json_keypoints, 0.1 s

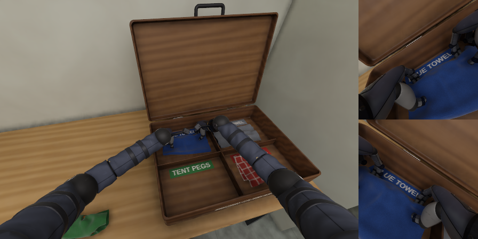R 659 -112 24, -6 14 -99, 96 29 -2, 24, tips 15 28 124, 24 66 125, 6 67 125, -10 41 63, -22 39 57. L 611 43 24, 2 -16 -99, -98 -19 1, 39, tips 15 -21 124, 23 -75 125, 6 -75 125, -10 -41 62, -21 -39 57. Base. Head 0 45. Camera 131 0 686, 71 0 -71, 0 -100 0
{"right": {"points": [666.1, -129.8, 142.9, 637.9, -118.8, 24.8, 679.5, -106.1, 24.0], "thumb": [15.3, 27.9, 123.8], "index": [23.6, 65.9, 125.3], "middle": [6.2, 67.0, 125.1], "ring": [-9.7, 40.9, 62.6], "little": [-21.6, 39.3, 56.6]}, "left": {"points": [608.0, 61.9, 142.7, 581.8, 37.2, 24.5, 639.9, 48.4, 24.0], "thumb": [15.4, -20.5, 124.3], "index": [23.4, -74.6, 125.4], "middle": [6.1, -74.8, 124.9], "ring": [-9.5, -40.9, 62.0], "little": [-21.2, -38.6, 56.8]}, "base": [0.0, 0.0, 0.000], "head": [-0.001, 0.787]}

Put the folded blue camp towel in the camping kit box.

{"right": {"points": [666.7, -129.9, 141.5, 637.7, -118.9, 23.5, 679.6, -106.1, 22.5], "thumb": [14.9, 28.3, 123.6], "index": [23.6, 65.4, 125.3], "middle": [6.2, 66.9, 125.3], "ring": [-9.7, 40.9, 63.7], "little": [-21.4, 39.5, 57.2]}, "left": {"points": [608.6, 61.5, 141.2, 576.5, 35.7, 23.1, 645.8, 49.0, 22.4], "thumb": [15.4, -13.3, 124.3], "index": [23.4, -77.8, 125.3], "middle": [6.2, -79.7, 125.5], "ring": [-9.5, -40.9, 63.5], "little": [-21.2, -38.5, 58.3]}, "base": [0.0, 0.0, 0.001]}
